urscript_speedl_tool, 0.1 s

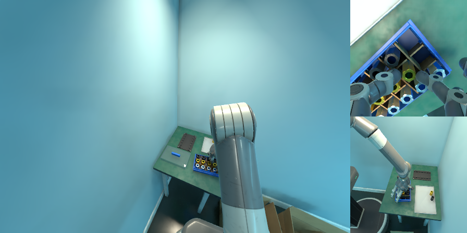R 284 776 449, 2 100 -7, 49 -7 -87, 26, tips 0 -26 176, 30 95 176, 0 23 178, -30 95 176. Base. Camera 1638, 0 62 79, 100 0 0

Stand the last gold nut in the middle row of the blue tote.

speedl(in_tool([0.008, -0.002, -0.070, 0.00, 0.00, 0.00]), a=5)
rq_move(206)
set_thumb([0.000, 0.000, 0.000])
set_index([0.000, 0.040, -0.025])
set_middle([0.000, 0.000, 0.000])
set_ring([0.000, 0.040, -0.025])
set_base([0.000, 0.000, 0.00])
